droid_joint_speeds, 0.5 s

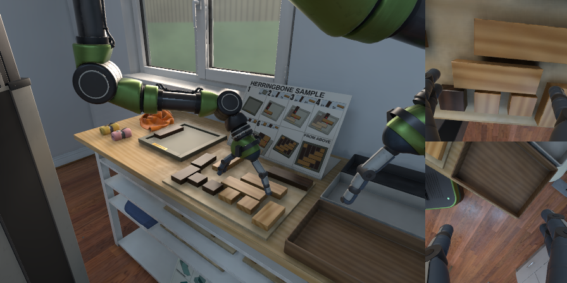R joints -13 60 15 9 -114 14, 659 -69 1008, 0 0 -100, 100 0 0, 126, tips 0 -75 146, 12 74 147, -12 74 147. L joints 11 -11 93 34 -59 119, 434 238 829, -1 1 -100, 79 -61 -1, 126, tips 0 86 138, 12 -85 140, -12 -85 140. Torso joints 771. Base. Camera 384 -430 1269, -6 91 -42, 100 6 -1

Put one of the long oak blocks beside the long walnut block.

[0.00, 0.00, 0.00, 0.00, 0.00, 0.00, 0.00, 0.000, 0.000, 0.000, 0.000, 0.000, 0.000, 0.000, 0.000, 0.000, 0.01, 0.02, -0.07, 0.02, 0.03, -0.05, 0.00, 0.000, -0.006, 0.004, 0.000, 0.005, 0.003, 0.000, 0.005, 0.003, 0.000, 0.000, 0.000, 0.000]
